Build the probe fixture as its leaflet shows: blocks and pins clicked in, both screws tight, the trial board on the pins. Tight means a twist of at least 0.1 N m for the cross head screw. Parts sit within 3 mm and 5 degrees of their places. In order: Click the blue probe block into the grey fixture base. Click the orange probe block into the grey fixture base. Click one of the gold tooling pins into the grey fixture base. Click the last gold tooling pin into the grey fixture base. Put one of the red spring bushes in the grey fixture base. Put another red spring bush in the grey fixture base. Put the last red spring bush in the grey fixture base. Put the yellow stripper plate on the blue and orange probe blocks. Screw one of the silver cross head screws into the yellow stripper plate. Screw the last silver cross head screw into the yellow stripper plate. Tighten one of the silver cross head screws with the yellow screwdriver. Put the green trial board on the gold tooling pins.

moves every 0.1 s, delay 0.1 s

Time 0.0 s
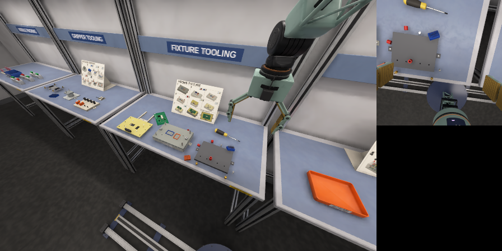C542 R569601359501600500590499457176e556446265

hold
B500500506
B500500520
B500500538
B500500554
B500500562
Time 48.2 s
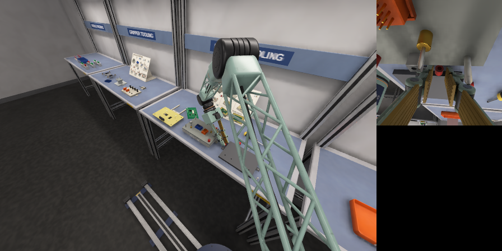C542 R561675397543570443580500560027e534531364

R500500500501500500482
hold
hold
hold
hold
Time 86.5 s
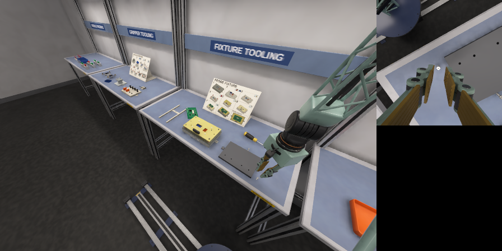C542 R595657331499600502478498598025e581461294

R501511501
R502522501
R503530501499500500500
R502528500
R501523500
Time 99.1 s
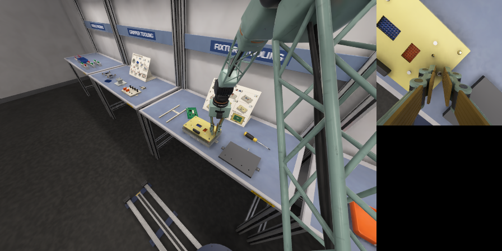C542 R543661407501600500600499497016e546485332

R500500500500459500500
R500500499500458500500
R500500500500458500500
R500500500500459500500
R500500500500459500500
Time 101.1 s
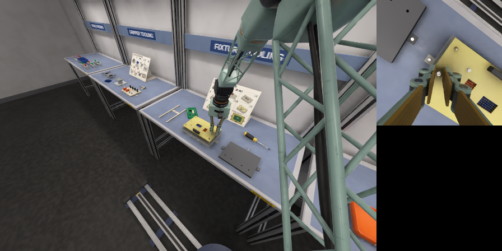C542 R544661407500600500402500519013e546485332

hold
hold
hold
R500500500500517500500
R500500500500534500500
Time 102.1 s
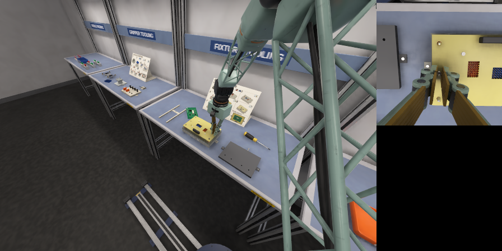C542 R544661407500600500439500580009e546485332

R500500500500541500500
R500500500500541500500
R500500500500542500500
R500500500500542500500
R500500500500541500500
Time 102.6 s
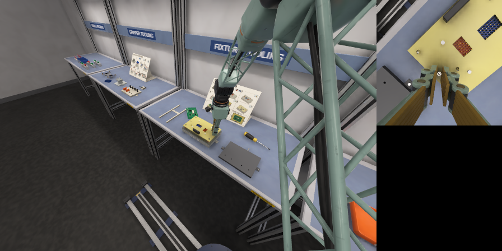C542 R544661407500600500511500599009e546485332

R500500500500541500500
R500500500500542500500
R500500500500542500500
R500500500500541500500
R500500500500541500500
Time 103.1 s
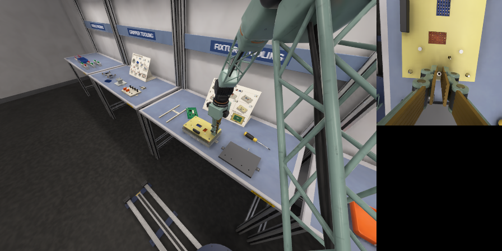C542 R543661407500600500576500565009e546485332

R500500500500541500500
R500500500500542500500
R500500500500542500500
R500500500500542500500
R500500500500541500500
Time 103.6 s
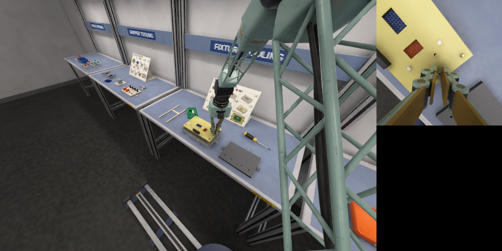C542 R543661407500600500600500495009e546485332

R500500500500541500500
R499500500500541500500
R499499500500542500500
R499499500500542500500
R500499500500541500500
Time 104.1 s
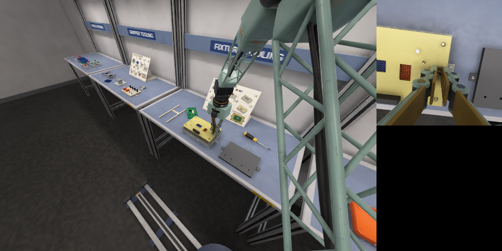C542 R543661407501600500569499428009e546485332

R500499500500541500500
R500499500500542500500
R500499500500542500500
R500499500500541500500
R500499500500541500500
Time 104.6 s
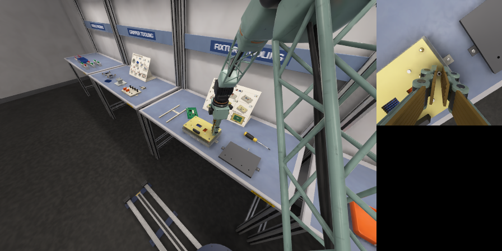C542 R543661407501600500501500400009e546485332

R500499500500541500500
R500499500500542500500
R500499500500542500500
R500499500500541500500
R500499500500541500500
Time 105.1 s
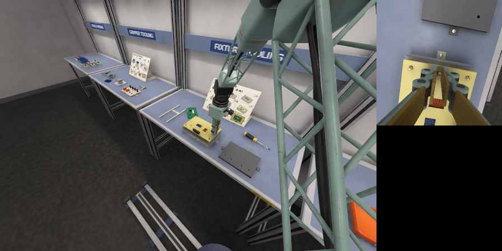C542 R544661407500600499432500426009e546485332

R500499500500542500500
R500499500500539500514
R500499500500525500507
hold
hold
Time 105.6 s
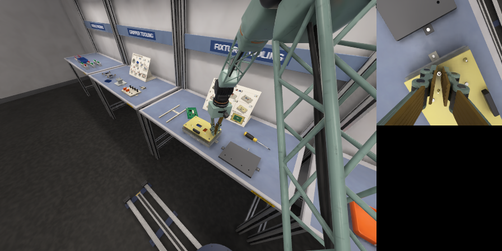C542 R544661407499600499403499478017e546485332

R500500500500497500500
R500500500500483500500
R500500500500468500500
R500501500500459500500
R500500500500458500500
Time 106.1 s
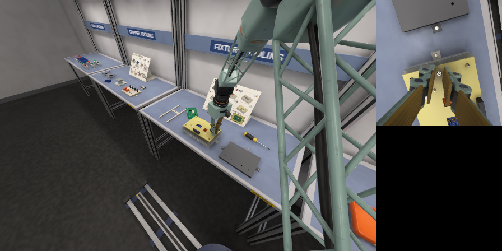C542 R544661407500600499414499450017e546485332

R500500500500458500500
R500500500500458500500
R500500500500458500500
R500500500500459500500
R500500500500459500500
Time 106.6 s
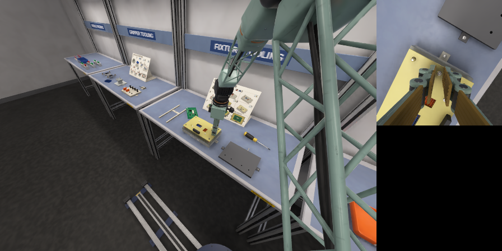C542 R544661407500600499473500404017e546485332

R500500500500459500500
R500500500500458500500
R500500500500458500500
R500500500500458500500
R500500500500459500500
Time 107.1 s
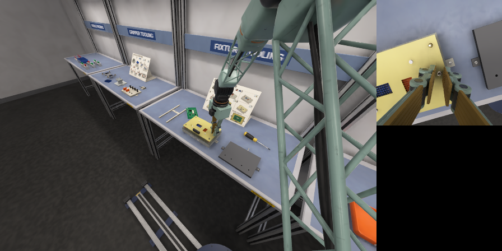C542 R543661407501600500546500411017e546485332

R500500500500459500500
R500500500500459500500
R500500500500458500500
R500500500500458500500
R500500500500459500500
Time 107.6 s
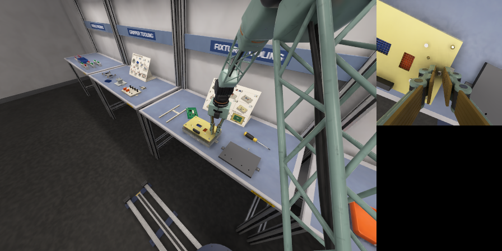C542 R543661407500600500594500467017e546485332

R500500500500459500500
R500500500500458500500
R500500500500458500500
R500500500500459500500
R500500500500459500500
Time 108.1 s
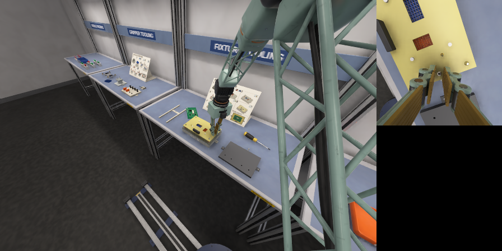C542 R543661407500600501591500541017e546485332

R500500500500458499500
R500500500500458499500
R500500500500459500500
R500500500500459500500
R500500500500458500500
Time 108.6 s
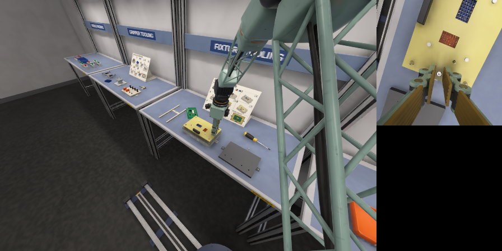C542 R544661407500600500539500592017e546485332

R499500500500458500500
R500501500500459500500
R500500500500459500500
R500500500500459500500
R500500500500458500500
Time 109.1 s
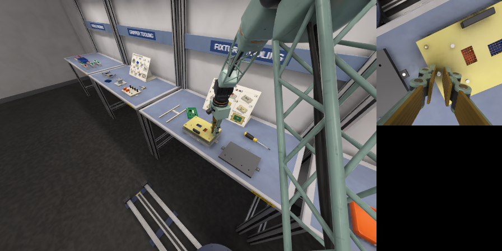C542 R544661407500600500465499594017e546485332

R500500500500458500500
R500500500500458500500
R500500500500459500500
R500500500500459500500
R500500500500461500500
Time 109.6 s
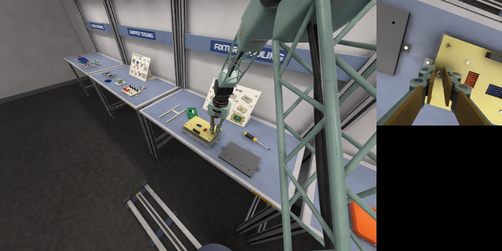C542 R544661407500600500410500544017e546485332

R500500500500475500500
hold
hold
R500500500500501500484
hold
hold
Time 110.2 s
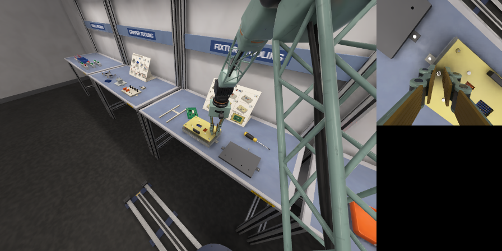C542 R544661407500600500401500516017e546485332

hold
hold
hold
hold
hold
R500500500500516500500
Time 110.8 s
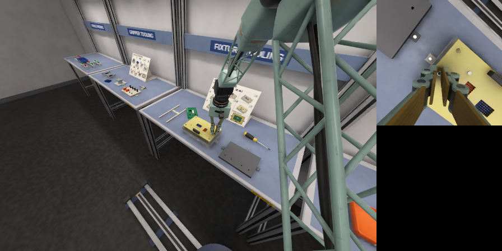C542 R544661407500600500401500516009e546485332

R500500500500533500500
R500500500500542500500
R500500500500542500500
R500500499500541500500
R500500499500541500500
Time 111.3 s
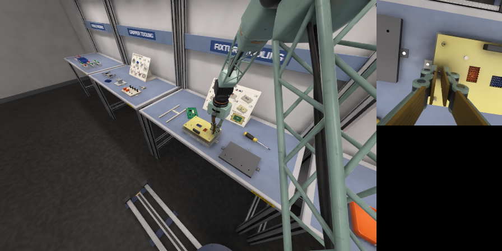C542 R544661407500600500428500569009e546485332

R500500499500542500500
R500500499500542500500
R500500498500541500500
R500500498500541500500
R500500498500541500500
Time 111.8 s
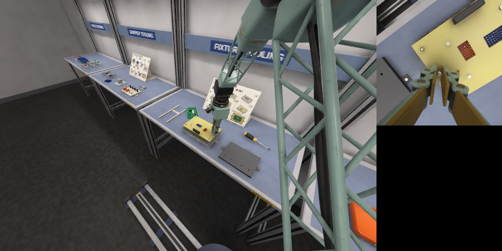C542 R544661406500600501495499600009e546485332

R500500498500542500500
R500500498500542501500
R500500497499541501500
R500500497499541500500
R500500497499542499500
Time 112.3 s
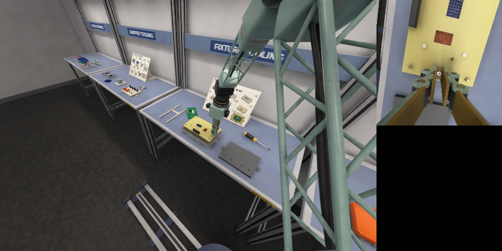C542 R543661406500600501565499576009e546485331

R499500497499541500500
R499500497499541501500
R499499497499542501500
R499499497499543500500
R499499497500543500500
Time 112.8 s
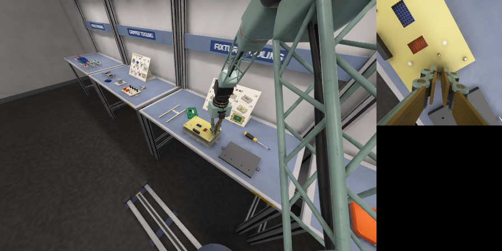C542 R543661406501600501599499510009e546485331

R499499497500542500500
R498499498499541501500
R498499498499541501500
R498499498499542501500
R498499498500542500500
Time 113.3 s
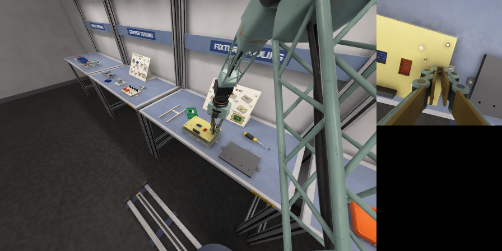C542 R543661407501600500579499439009e546485332

R498499498500541501500
R498499498500541501500
R498499499500541501500
R498499499499542501500
R498499499500542501500
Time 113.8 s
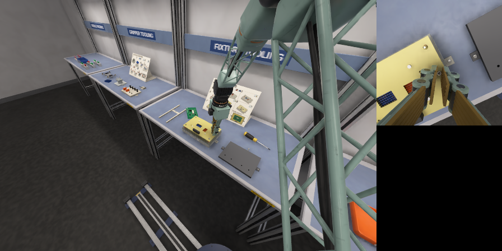C542 R543661407501600500516500401009e545485331

R498499499500541501500
R498499500500541501500
R498499500500541501500
R499499500500542501500
R499499500500542501500
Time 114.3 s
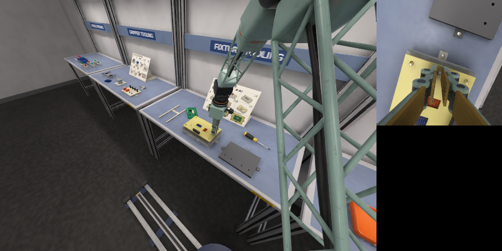C542 R543661407501600499444500417009e545485332

R499499500500541501500
R499499500500541500500
R499499500500538500515
R499499500500523500507
R499499500500508500500
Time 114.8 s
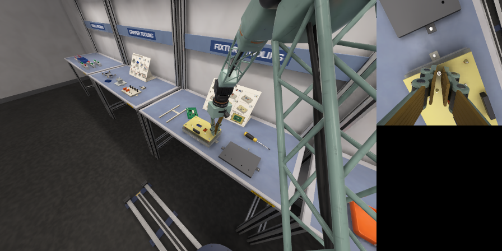C542 R544661407500600499403500474016e546485332

hold
hold
hold
R500500500500496500500
R500500500500482500500
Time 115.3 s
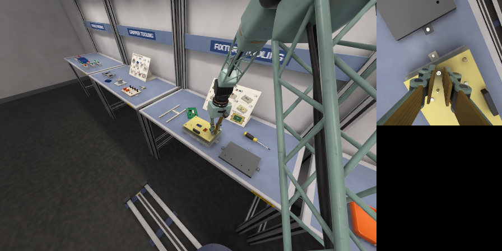C542 R543661407500600499403500476017e546485332

R500500500500467500500
R500500500500459500500
R500500500500458500500
R500500500500458500500
R500500499500458501500
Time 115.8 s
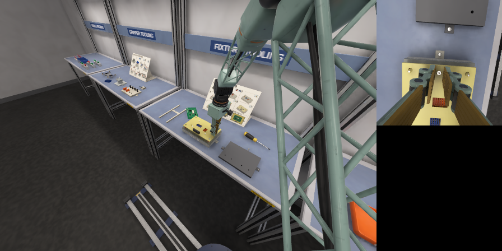C542 R543661407500600499435500424017e546485332

R500500499500458501500
R501500500500459500500
R500500500500459500500
R500500500500459500500
R500500499500458500500
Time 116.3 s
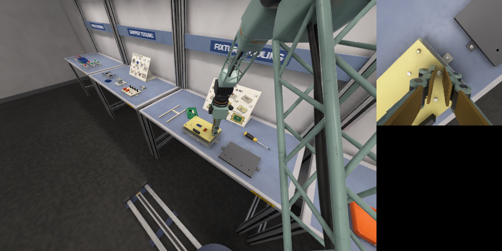C542 R543661407500600499505499400017e546485332

R500500500500458500500
R500500500500458500500
R500500500500459500500
R500500499500459500500
R500500499500459500500
